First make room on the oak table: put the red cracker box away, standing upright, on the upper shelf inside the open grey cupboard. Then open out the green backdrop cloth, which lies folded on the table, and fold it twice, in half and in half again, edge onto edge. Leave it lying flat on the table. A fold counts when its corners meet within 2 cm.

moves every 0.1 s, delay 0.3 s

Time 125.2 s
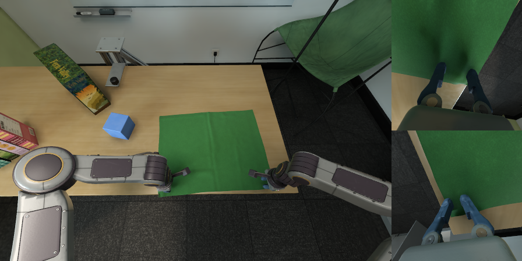C562 R570666275500600500493500600014e605576246 L469666274498600501507501400040e424578269 E500563

R513502500
R514502500
R514503500
R514503499
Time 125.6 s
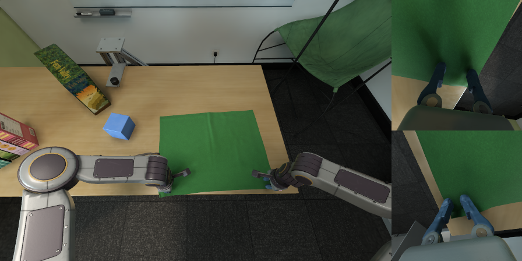C562 R574667275500600500493500600013e607577244 L469667274499600500507500400040e425579269 E500563

R514503499
R515503499
hold
R508501500 L499503500
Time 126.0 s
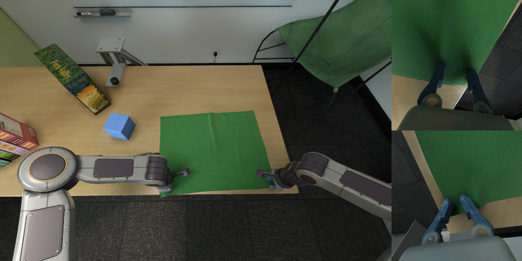C562 R577667276499600500493500600013e608578242 L469667274499600500507500400040e425579269 E500563

R506491501 L499493502
R505480505500499499504 L499481506
R499472517 L498472515500500500500
R494472529500500500509 L495471524
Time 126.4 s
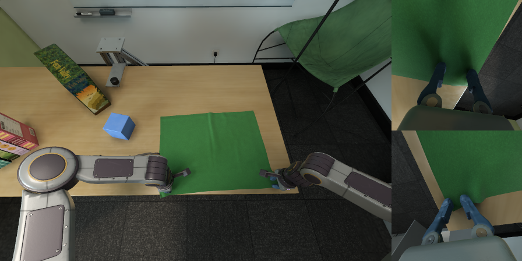C562 R580667276499600500493500600013e609578240 L469667274499600500507500400040e425579269 E500563

R490475541500500500500 L493474533
R488476548500500500507e474487530 L492476538
R487477551e469490533 L492477540
R486477551500500500507 L492477541
